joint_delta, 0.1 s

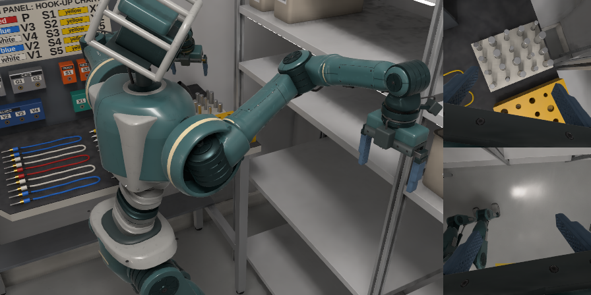R joints 112 -8 72 98 65 106 83, 317 -490 365, 0 0 -100, 0 -100 0, 110. L joints 102 81 -96 106 70 -88 -109, 457 486 214, 29 30 -91, 72 -69 0, 110. Torso joints 436. Base. Camera -423 -935 936, 49 68 -54, 81 -59 -1

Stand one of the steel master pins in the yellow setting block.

L495505508450493511469500 B500500500
